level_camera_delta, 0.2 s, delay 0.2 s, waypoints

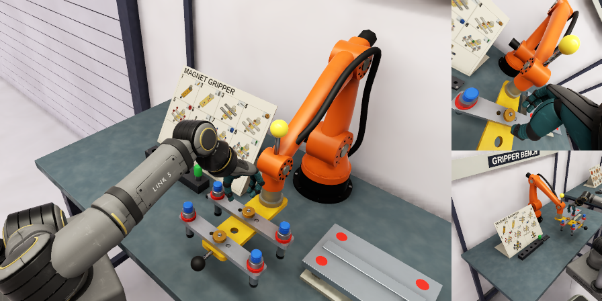R 41 551 581, 0 100 0, 91 0 42, 36, tips 13 15 105, 18 64 105, 3 63 105. Base. Camera 782, 1 60 80, 100 -1 0

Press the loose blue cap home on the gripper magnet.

R569502459499503500500t500500500i500500500m500500500 B500500500
